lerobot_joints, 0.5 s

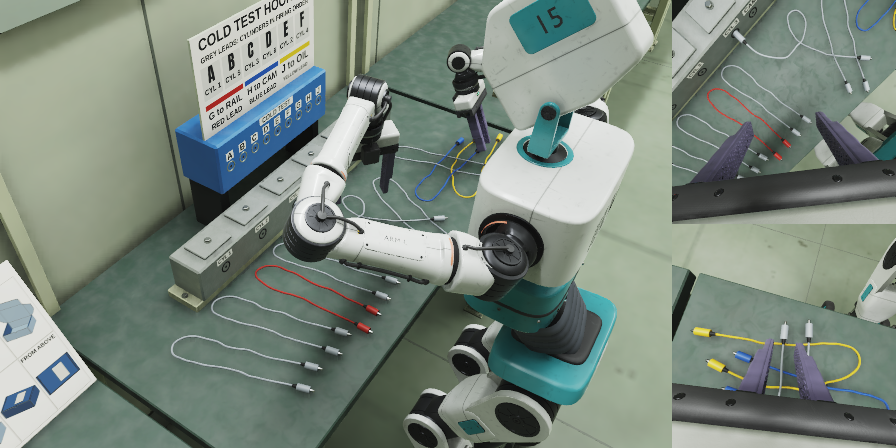R joints 72 74 -74 96 91 -113 -165, 329 -459 79, -42 -5 -91, -13 99 0, 32. L joints 109 37 -80 111 -71 97 -140, 393 105 256, 8 -11 -99, -61 -79 4, 95. Torso joints 304. Base. Camera -123 986 1103, 40 -61 -68, -83 -56 1
{"right_j1.pos": 72.0, "right_j2.pos": 74.2, "right_j3.pos": -74.2, "right_j4.pos": 95.8, "right_j5.pos": 91.3, "right_j6.pos": -112.9, "right_j7.pos": -165.4, "right_grip.pos": 25, "left_j1.pos": 108.7, "left_j2.pos": 36.9, "left_j3.pos": -80.3, "left_j4.pos": 111.1, "left_j5.pos": -71.1, "left_j6.pos": 96.7, "left_j7.pos": -140.1, "left_grip.pos": 74, "t1.pos": 304.3, "forward.pos": 0.0, "left.pos": 0.0, "turn_left.pos": 0.0}

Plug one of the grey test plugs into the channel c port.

{"right_j1.pos": 71.9, "right_j2.pos": 74.2, "right_j3.pos": -74.3, "right_j4.pos": 95.8, "right_j5.pos": 91.3, "right_j6.pos": -112.7, "right_j7.pos": -165.5, "right_grip.pos": 25, "left_j1.pos": 103.6, "left_j2.pos": 31.4, "left_j3.pos": -80.8, "left_j4.pos": 111.6, "left_j5.pos": -76.8, "left_j6.pos": 89.4, "left_j7.pos": -156.1, "left_grip.pos": 63, "t1.pos": 305.1, "forward.pos": 0.0, "left.pos": 0.0, "turn_left.pos": 0.0}
